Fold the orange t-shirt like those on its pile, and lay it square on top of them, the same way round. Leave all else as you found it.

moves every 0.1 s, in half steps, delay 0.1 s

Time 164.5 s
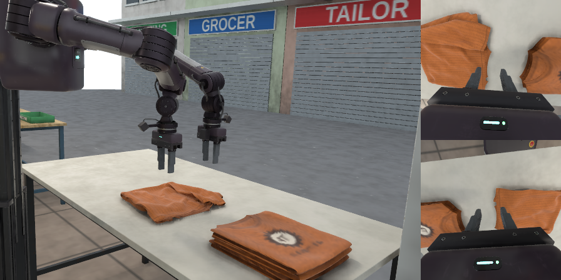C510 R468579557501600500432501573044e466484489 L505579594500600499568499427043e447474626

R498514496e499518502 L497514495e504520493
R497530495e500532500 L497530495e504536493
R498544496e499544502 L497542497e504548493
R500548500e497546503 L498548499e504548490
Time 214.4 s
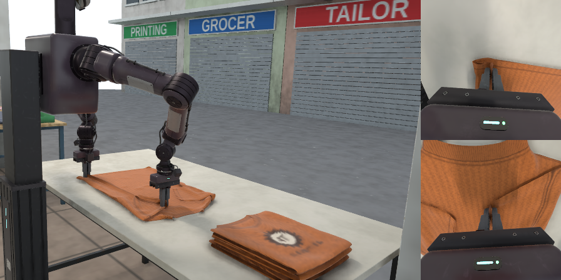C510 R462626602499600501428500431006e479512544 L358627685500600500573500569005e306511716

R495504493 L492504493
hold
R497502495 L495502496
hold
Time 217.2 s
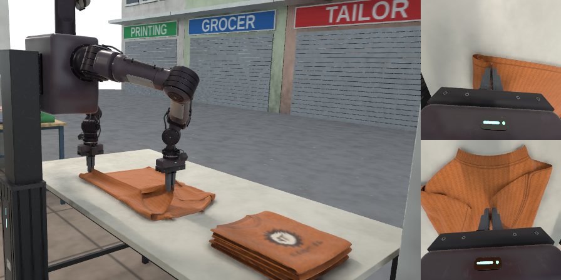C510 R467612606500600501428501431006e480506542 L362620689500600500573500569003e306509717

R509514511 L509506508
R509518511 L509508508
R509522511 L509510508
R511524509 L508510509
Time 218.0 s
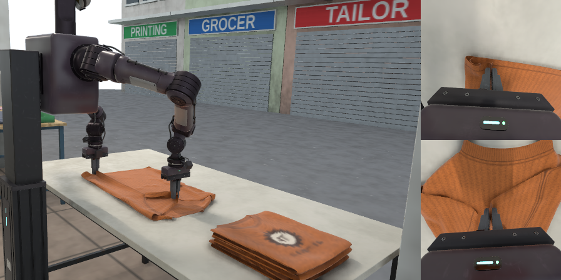C510 R472621610500600501428500431006e481510549 L366624693500600500573500569003e310511718

R502510501 L502504501
hold
hold
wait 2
R507498504
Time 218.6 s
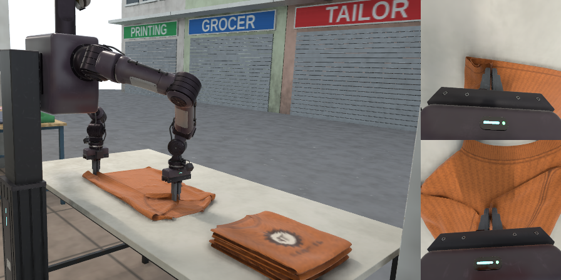C510 R472623611500600501428501431006e481511551 L367625693500600500573500569003e311511718

R512498508
R514498512
R512498513
R512498511
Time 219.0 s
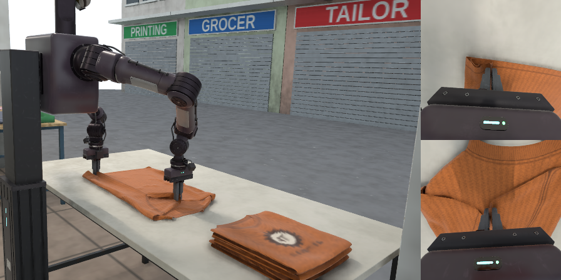C510 R475623613500600501428501431006e481511552 L367625693500600500573500569003e311511718

R508500507498500499505 L498500499501500498514
R506500505 L502500501501500498508
R505498504500500500516 L506500505500500500519
R506498505 L511500509
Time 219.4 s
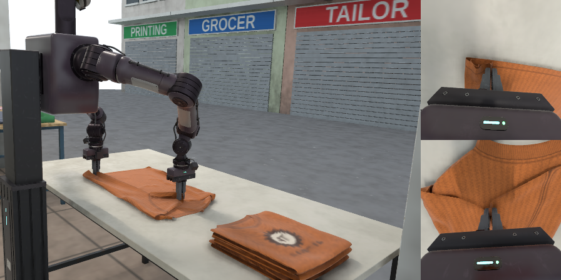C510 R477623615500600500428500431006e481511555 L367625693501600500573499569003e311511718

R509500508500500500521 L514500512500500500514
R512500511 L517500514
R514500515 L518500519
R515498516 L520498520
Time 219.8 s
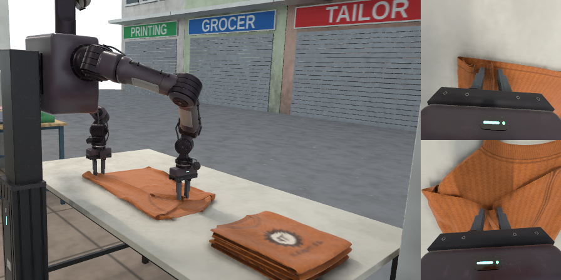C510 R479623617500600500428500431028e482512556 L370626696500600500573500569028e313512718

R518498516 L521498521
R518496516 L523498520
R517494517500502500505 L523496523500500500505e526498507
R515492516 L523490523
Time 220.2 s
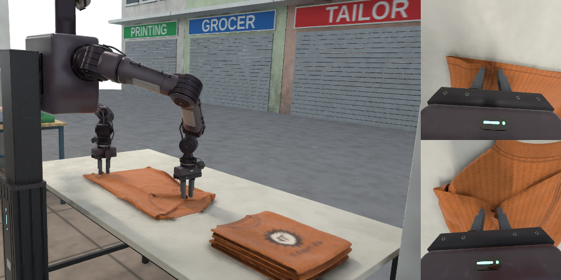C510 R483623621500600500428500431028e482512560 L375626701501600500573500569028e317513719

R515488513 L523486523
R513480509 L524480521
R510474506501500498503 L528470522500500500503
R509466502 L535458527
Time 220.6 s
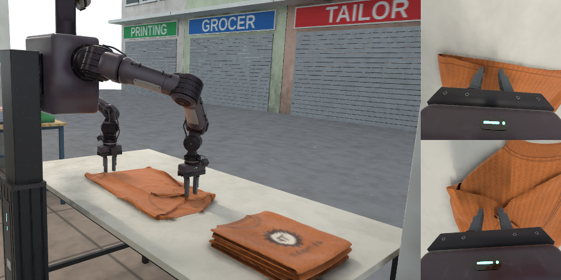C510 R487621624500600500427500431033e482511562 L381623706501600500573500569033e321511720

R507462501500500500503 L539450534502500501503
R506460500e504478501 L547450541
R503462497 L556452546500500500500
R502464494 L565460554
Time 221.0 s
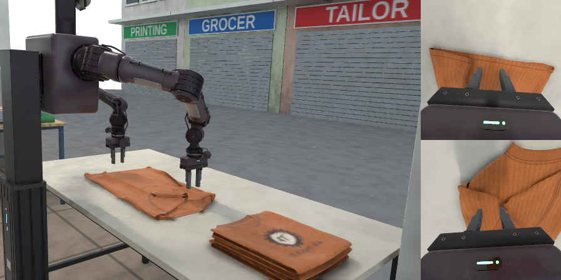C510 R489613625500600501427501431039e483507561 L390613714500600500573500569039e326508722

R502468494 L568472556
R501472496 L568486553e569494499
R501476496 L564496551e573500495
R501480496 L559504548e574504491
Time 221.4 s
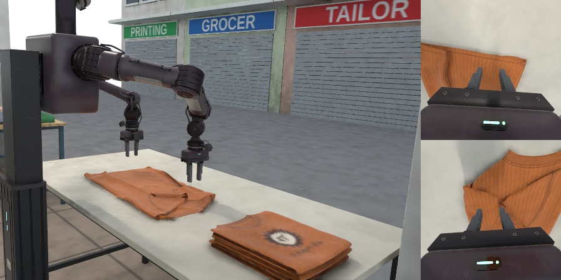C510 R489606624500600501427501431039e483504558 L403607724500600500573500569039e338507722

R500486497 L552510540
R498488499 L543512532
R498490499 L533514523
R498494499 L519512514
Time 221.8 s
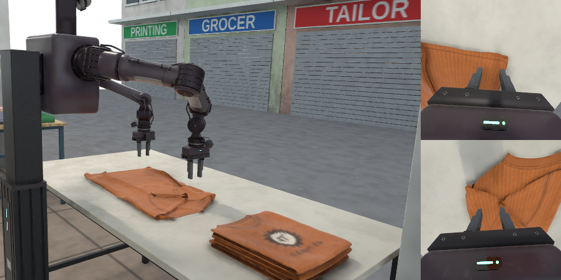C510 R490603624500600501427500431039e483503557 L418609735500600500573500569039e353508719

R498496499 L511506509
L505502504
hold
hold
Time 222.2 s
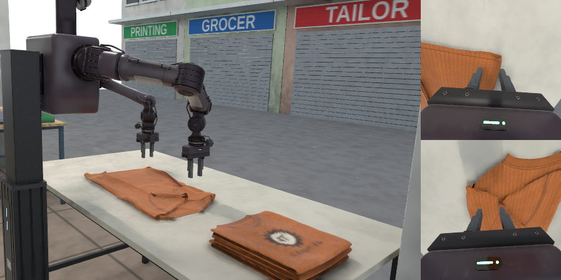C510 R490602624500600501427500431039e483503557 L421611738500600500573500569039e357509718

hold
hold
hold
R496498499
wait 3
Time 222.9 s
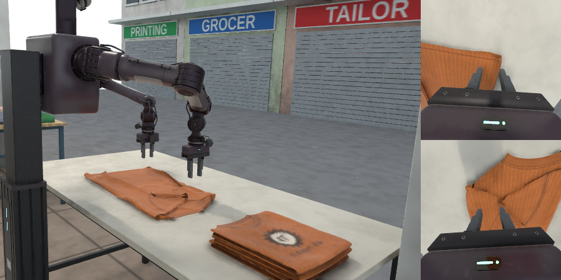C510 R490602624500600501427500431039e483503557 L421611738500600500573500569039e357509718

R498498499500494500500
R497500497500488500500 L497500500
R497502495500486500500 L499502502
R497504495500484500500 L499506502
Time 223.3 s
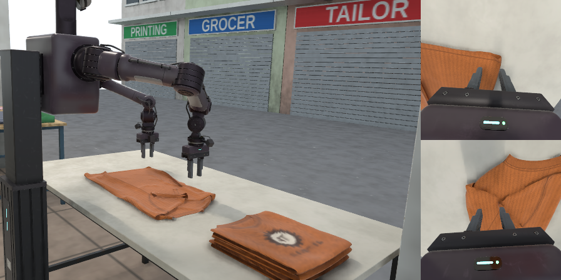C510 R490602624500600500430500428039e483503557 L421611738500600500573500569039e357509718

R497506495500482500500 L499506502
R497510495500480500500 L499506502
R498512496501480498500 L499508502
R497514497501478498500 L499510502
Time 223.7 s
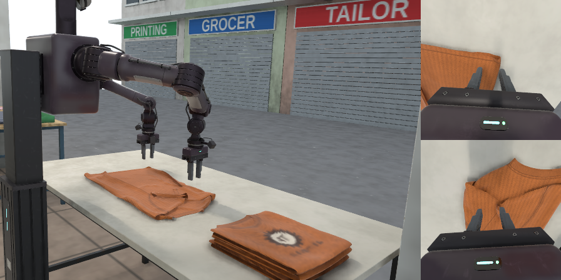C510 R490604623500600500442500418039e483503556 L422613739500600500573500569039e359510717

R495516496500478500500 L502510501
R494516495500478500500 L503512500
R494520495500476500500 L502514501
R495522496500476500500 L500514503
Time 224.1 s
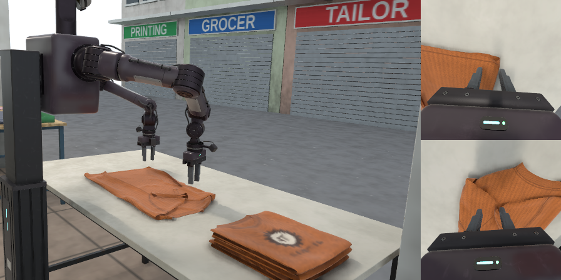C510 R489607622500600501455501411039e483504557 L422616739500600500573500569039e360512716

R497522495500476500500e501502514 L499512504
R497520495500476500500 L499514502
R497520495500476500500 L499514502
R495524493500478500500 L499514502
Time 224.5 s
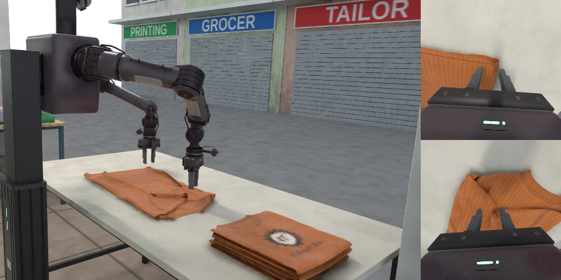C510 R489613621499600500475500403039e483504558 L423620740500600500573500569039e363514714

R497522495501480498500 L502512501
R498520496501480498500 L502512501
R497520497500482500500 L502512501
R495520496500484500500 L500512500
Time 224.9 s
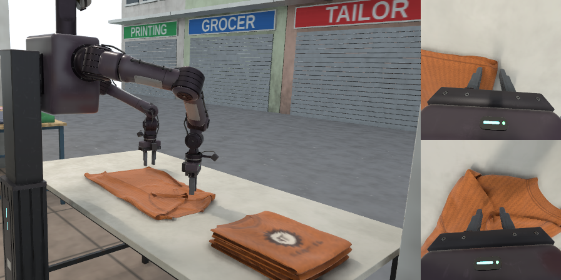C510 R488618620500600501489501401039e483506559 L424622741500600500573500569039e365516712

R497518497500486500500 L499510502
R497514497500488500500 L499508502
R497508497
hold
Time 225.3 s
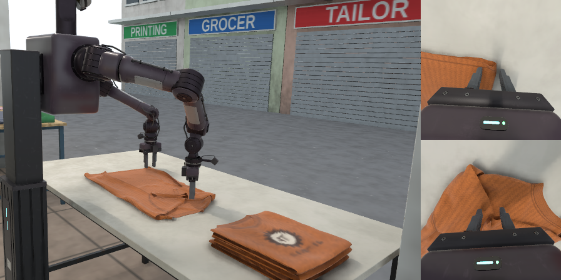C510 R488622620499600500500500400039e483508560 L424625741500600500573500569039e368518710

hold
hold
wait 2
R500500500
R504504501 L497502497
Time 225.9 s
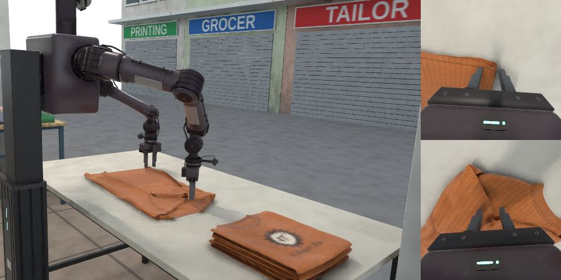C510 R488623620500600500501500400039e483508560 L424625742500600500573500569039e368518710

R507508501 L497504497
R507508501500498500500 L494504498
R504506501 L496502499
R500504500 L497502497
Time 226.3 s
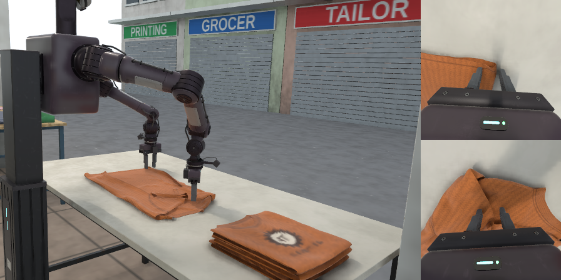C510 R490624620499600500501500400039e483509562 L424626742500600500573500569039e368518710

R498504499 L497504495
L495504496
R500502500 L496502499
R499504502 L496502499
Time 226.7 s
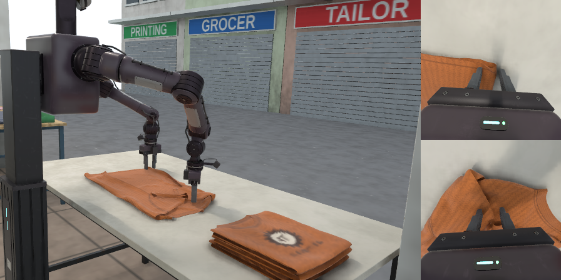C510 R490625620499600500501500400039e483509562 L424627741500600500573500569039e369519709

R497504500 L497504497
R497502500
R498504499
L496502499
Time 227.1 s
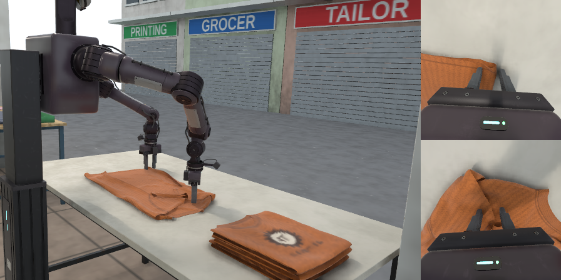C510 R490626620500600501501501400039e483510563 L424627741500600500573500569039e370519709

R497502500500500500494 L494502498501500498495
R497502503
R497502503500500500490 L494504495500500500491
R497504503 L492504493
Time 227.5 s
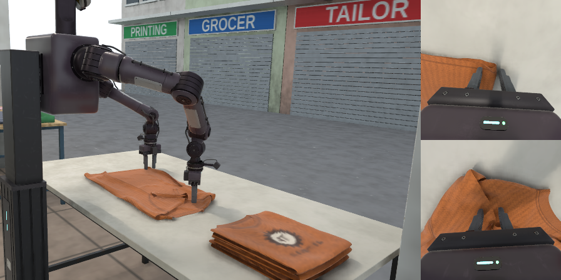C510 R490626621499600501501501400034e483510563 L424627741501600500573499569039e369519709

R497504500498500499496 L494502495500500500495
R497502503 L494502495
R497504503499500502495 L494502495501500498496
R497504503 L492502493
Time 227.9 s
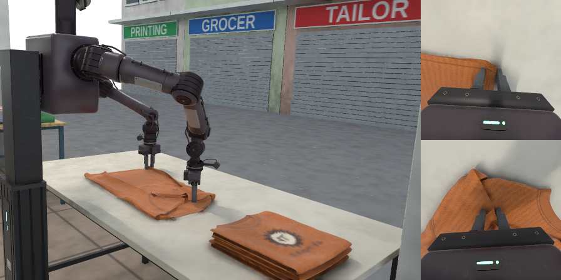C510 R490627622500600501501501400025e483510564 L423627741500600500573500569025e368519710

R497502500498500499497 L493504496500500500495
R497502503 L494504495
R497504503499500502495 L494502495500500500496
R497504503 L492502493
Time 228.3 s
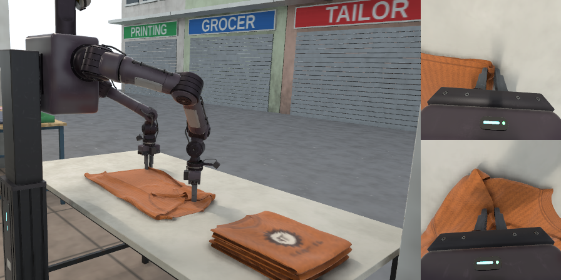C510 R490626623500600501501501400012e483510565 L423627740500600500573500569013e367519710

R497502503500500500497 L492504493500500500497
hold
R497504503500500500497 L491504495500500500497
L491502495
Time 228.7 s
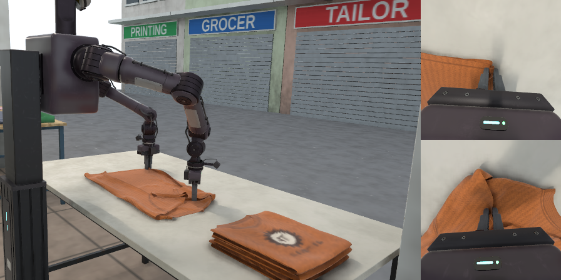C510 R490627624499600501501501400008e483511565 L422627739500600500573500569010e365519711

R497502503 L491504495
R496504505 L492504493
hold
R497502500
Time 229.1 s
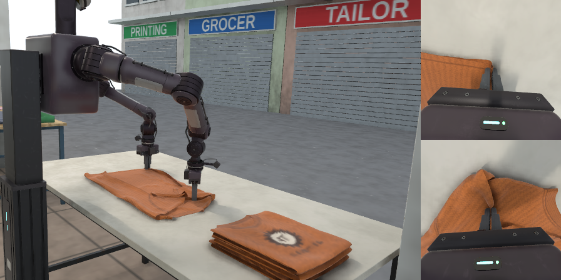C510 R490627625499600501501501400003e482511566 L421627739500600500573499569004e364519712

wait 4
R502492504 L494498498
R508482509 L494492498
R512472511 L494486498
R514466512 L495480496
